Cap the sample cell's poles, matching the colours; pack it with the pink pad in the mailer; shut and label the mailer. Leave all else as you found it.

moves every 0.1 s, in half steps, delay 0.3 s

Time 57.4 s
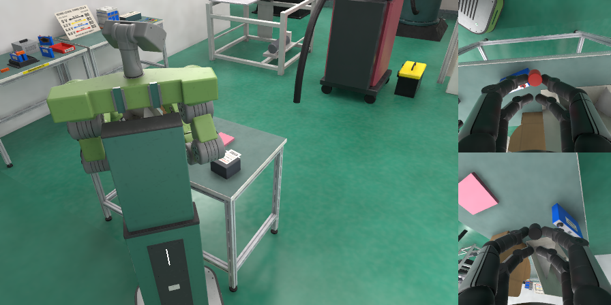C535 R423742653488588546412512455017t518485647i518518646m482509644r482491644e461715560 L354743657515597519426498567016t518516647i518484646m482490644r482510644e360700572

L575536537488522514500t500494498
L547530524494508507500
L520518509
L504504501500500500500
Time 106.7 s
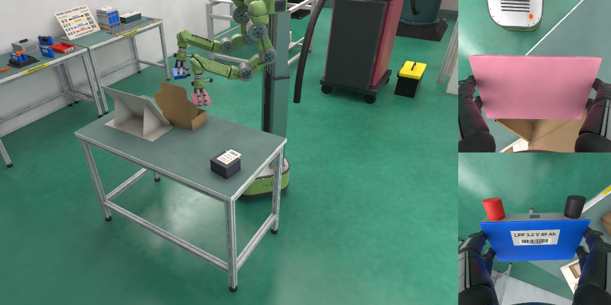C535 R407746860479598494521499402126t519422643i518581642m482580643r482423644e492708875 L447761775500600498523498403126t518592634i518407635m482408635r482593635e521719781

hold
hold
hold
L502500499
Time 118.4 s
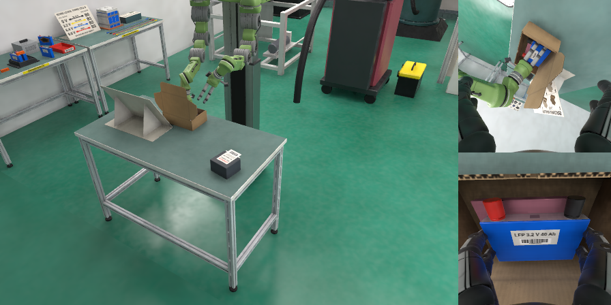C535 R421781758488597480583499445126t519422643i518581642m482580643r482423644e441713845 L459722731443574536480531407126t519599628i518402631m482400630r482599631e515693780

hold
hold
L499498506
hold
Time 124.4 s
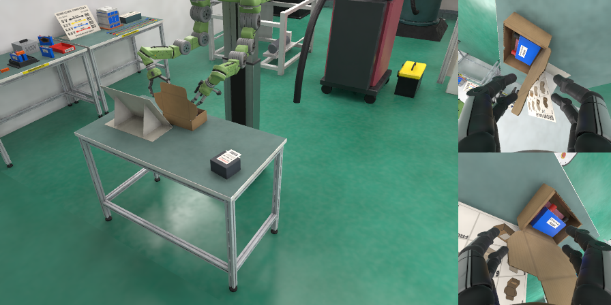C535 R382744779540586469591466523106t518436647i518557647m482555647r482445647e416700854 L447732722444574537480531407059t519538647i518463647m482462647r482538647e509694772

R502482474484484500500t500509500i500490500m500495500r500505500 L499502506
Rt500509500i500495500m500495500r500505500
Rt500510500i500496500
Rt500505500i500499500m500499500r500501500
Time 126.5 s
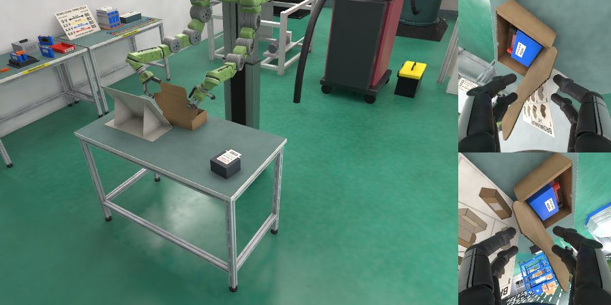C535 R381742765557574464580461545060t518462646i518538647m482538647r482462647e402691842 L438742727444574537488536408059t519538647i518463647m482462647r482538647e504699775

R507496506518526484500 L502498509521474489500
R506498510518526484500e499502504 L506494510523474489500
R507496512517526482500e500512506 L510494511523474489500
R509498513517526482500m500499499 L509496513523472489500
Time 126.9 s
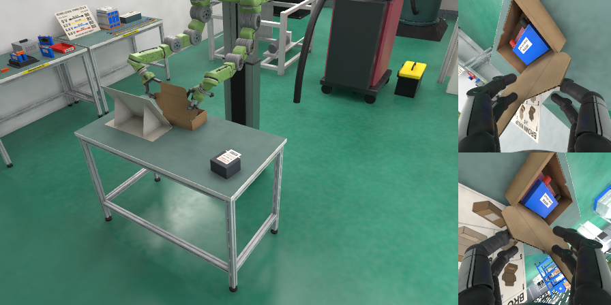C535 R383742764557574463582448522060t518462646i518538647m482538647r482462647e403690842 L436743729444574537510550414059t519538647i518463647m482462647r482538647e504699776

R511496513517526482500 L509498515523472491500
R515496512519526482500m500498499 L508498517525474492500t500498500
R516496510519526480500t501501500 L504498517525474490500t500497500
R519498507518526480500e505512505 L499498520527474490500m500501500
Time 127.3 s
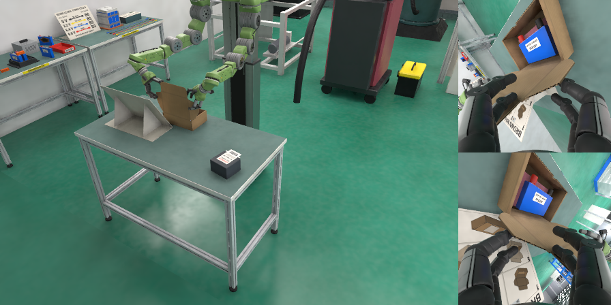C535 R384742766559571462577436499061t518461647i518538647m482539647r482462647e403692844 L437742730443573538530562427061t518540647i518463647m482461647r482538647e505698777

R522500503518526478500m500499500e507518504 L494500523527474490500e500502502
R529500501518524478500t501503500 L489500526527476492500t501496500
R534500494516520479500 L482502531524478494500
R531500493510514484500m500501501 L483502527520484495500t501496499
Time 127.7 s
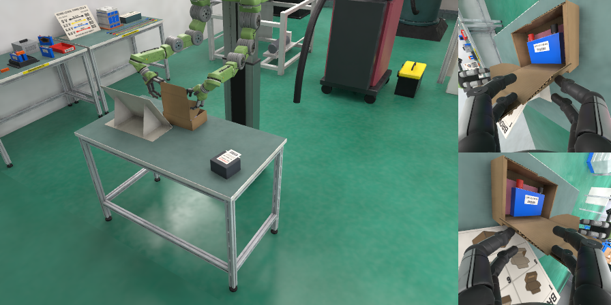C535 R387742767561569460566428476062t518460647i518538647m482537646r482462647e405693846 L437742733440570539547570447061t518540647i518463647m482462647r482538647e507699779

R515498500503506495500t500503500 L492500515509494498500
R495498505497496505500t500503500 L505496497495504503500
R479498511488484514500t500503500 L517494484482516506500
R467488516485480517500 L529486474478520507500
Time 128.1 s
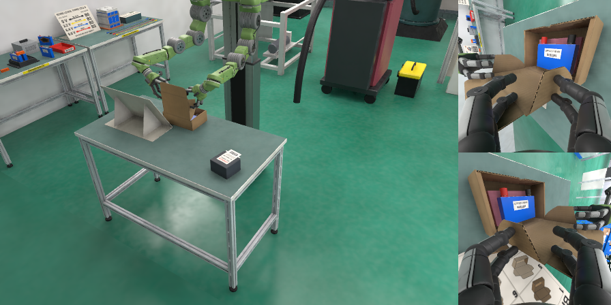C535 R393742766564564458551424460061t519461647i518538647m482537646r482462647e408695847 L434743738437566541557575467059t518538647i518463647m482462647r482538647e507701782

R459472523488486514500 L536472470484516506500
R459460525494494507500 L540462473491508502500t500499500
R462458528500500502500t500500499 L539458477498500500500t500501501
R474468522502502499500t500499500e479484501 L531466485502498499500
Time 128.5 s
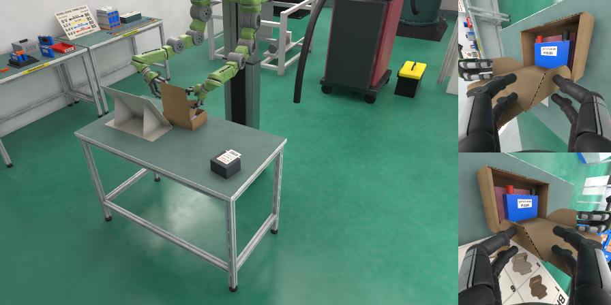C535 R389741768562567459559426469059t519463647i518538647m482538647r482462647e406694847 L437742735438568540552573456058t519537646i518463647m482462647r482538647e507700781

R486482513t500498500 L517482492502498499500t500502500
L504494499
hold
hold
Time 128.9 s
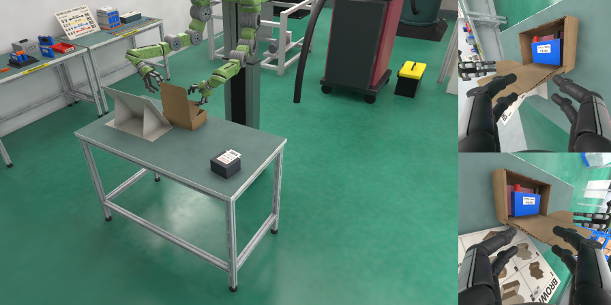C535 R381734773561567459562427472059t519463646i518538647m482538647r482462647e402690848 L444734730439568540550572453058t519537647i518463647m482462647r482538647e510695777

hold
L503498503
R503496505
L503498503
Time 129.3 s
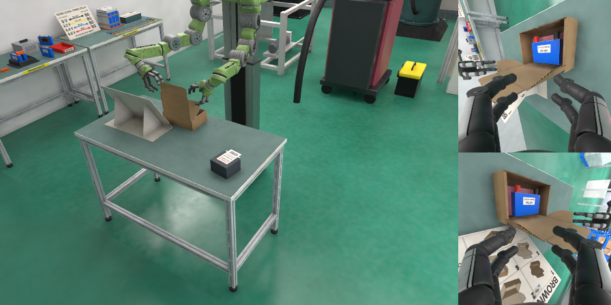C535 R380733773562567459561426471060t519462647i518538647m482538647r482462647e401690848 L444734729439568540551572453059t519538646i518463647m482462647r482538647e510695777

hold
hold
hold
L494478517508486500500
L485458533516470500500
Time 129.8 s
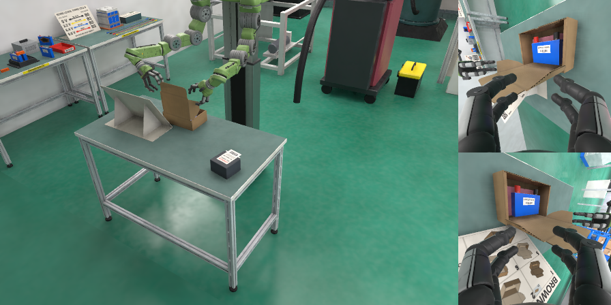C535 R381733773562567459561426471060t519462647i518538647m482538647r482462647e401690848 L445734729439568540551572453059t519538646i518463647m482462647r482538647e510695777

L478444546524456502500
L475444549530450503500
L472460536534446502500
L470480519534446502500
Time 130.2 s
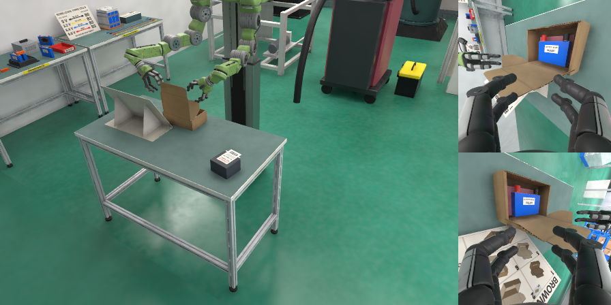C535 R380733773562567459561426471060t519462647i518538647m482538647r482462647e401690848 L442728733434566536557575467059t519538646i518463647m482462647r482538647e511696781

L471492507534444504500
L472494503532444504500
L472494505532444504500
L471496507530446503500
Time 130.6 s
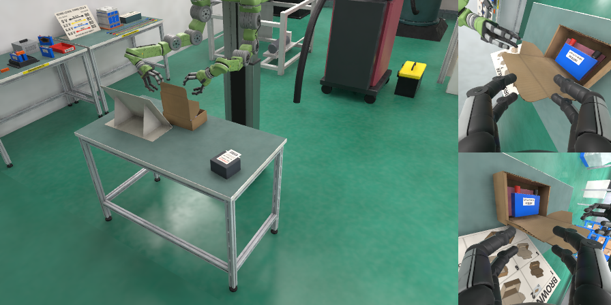C535 R381733773562567459561426471060t519462647i518538647m482538647r482462647e401690848 L436721739421558521561579509060t519538646i518463647m482462647r482538647e514701794

L461508507524458502500
L454520503514472501500
L465536499498492501500
L484544498482508499500
